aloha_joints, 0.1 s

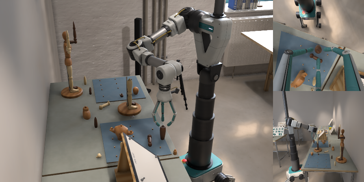R joints 69 7 -89 104 69 -93 36, 441 148 107, 0 0 -100, 50 86 0, 44, tips 0 -28 199, 24 14 199, -25 14 199. Torso joints 495. Base. Camera 1297 1287 1050, -46 -76 -47, -85 52 0
[1.197, 0.119, -1.553, 1.811, 1.200, -1.629, 0.633, 0.25, 0.000, -0.028, 0.199, 0.024, 0.014, 0.199, -0.025, 0.014, 0.199, 0.495, 0.000, 0.000, 0.000]

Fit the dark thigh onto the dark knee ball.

[1.170, 0.116, -1.585, 1.785, 1.161, -1.600, 0.614, 0.22, 0.000, -0.025, 0.199, 0.020, 0.012, 0.198, -0.020, 0.012, 0.199, 0.495, 0.000, 0.000, 0.000]
